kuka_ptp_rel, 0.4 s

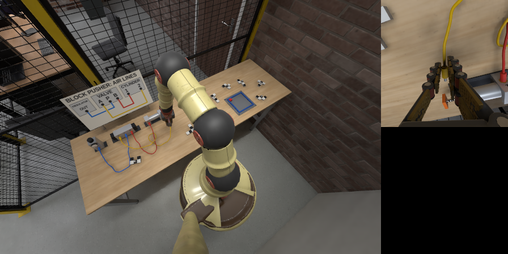R joints 2 27 41 93 -8 9 23, 576 -23 80, 16 -3 -99, 31 95 2, 13. Torso joints 412. Base. Camera 32 154 1035, 38 -27 -88, -57 -82 0

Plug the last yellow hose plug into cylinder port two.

PTP_REL {A1 -0.81, A2 4.64, A3 -2.09, A4 -3.19, A5 7.69, A6 -0.46, A7 -19.02}
GRIP(6.1)
